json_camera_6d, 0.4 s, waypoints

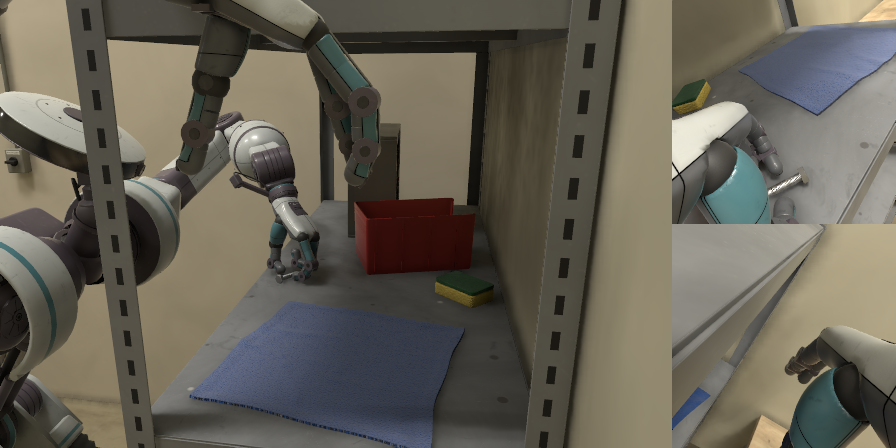R -52 -55 448, 1 96 28, 98 4 -17, 119, tips 21 -14 152, 30 130 154, 6 130 155. L -97 113 1137, -14 98 11, -75 -18 64, 15, tips 24 -33 133, 26 -83 135, 8 -54 93. Camera 431, -1 -96 -28
{"right": {"position": [-0.052, -0.055, 0.448], "rotation": [0.178, -0.280, 0.943, 0.984, 0.043, -0.174], "gripper": 0.119, "thumb": [0.021, -0.014, 0.152], "index": [0.030, 0.130, 0.154], "middle": [0.006, 0.130, 0.155]}, "left": {"position": [-0.097, 0.113, 1.137], "rotation": [-0.647, -0.004, -0.762, -0.749, -0.181, 0.637], "gripper": 0.015, "thumb": [0.024, -0.033, 0.133], "index": [0.026, -0.083, 0.135], "middle": [0.008, -0.054, 0.093]}}

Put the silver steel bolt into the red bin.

{"right": {"position": [-0.052, -0.055, 0.448], "rotation": [0.179, -0.280, 0.943, 0.984, 0.042, -0.174], "gripper": 0.119, "thumb": [0.021, -0.014, 0.152], "index": [0.030, 0.130, 0.154], "middle": [0.006, 0.130, 0.155]}, "left": {"position": [-0.096, 0.115, 1.137], "rotation": [-0.647, -0.003, -0.762, -0.749, -0.181, 0.637], "gripper": 0.016, "thumb": [0.024, -0.033, 0.133], "index": [0.025, -0.083, 0.134], "middle": [0.008, -0.054, 0.093]}}
